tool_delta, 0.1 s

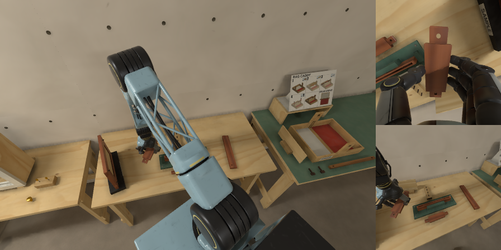R -262 1004 677, -6 99 13, -95 -10 29, 50, tips 0 -41 175, 30 32 178, 0 32 178, -30 32 178. Camera 1179, 0 74 67, 100 0 0

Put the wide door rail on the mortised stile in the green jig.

R497493495495497514485t500521494i500488497m500488497r500489497
